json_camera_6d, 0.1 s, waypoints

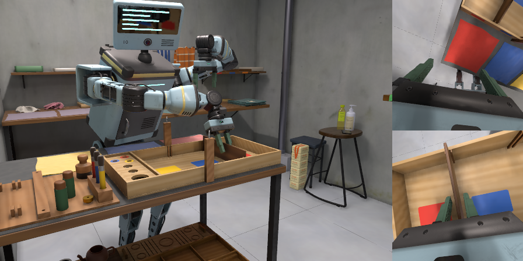R 119 73 1161, 27 93 -24, -86 12 -49, 28. L 45 -222 1457, 1 98 21, -76 15 -63, 110. Base. Camera 377, -1 -98 -21
{"right": {"position": [0.119, 0.073, 1.161], "rotation": [0.431, -0.336, -0.837, -0.862, 0.120, -0.492], "gripper": 0.028}, "left": {"position": [0.045, -0.222, 1.457], "rotation": [0.650, 0.158, -0.743, -0.760, 0.145, -0.634], "gripper": 0.110}, "base": [0.000, 0.000, 0.000]}

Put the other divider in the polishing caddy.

{"right": {"position": [0.118, 0.044, 1.155], "rotation": [0.437, -0.335, -0.835, -0.861, 0.114, -0.496], "gripper": 0.029}, "left": {"position": [0.045, -0.221, 1.457], "rotation": [0.657, 0.157, -0.737, -0.754, 0.146, -0.641], "gripper": 0.110}, "base": [-0.001, 0.000, 0.000]}
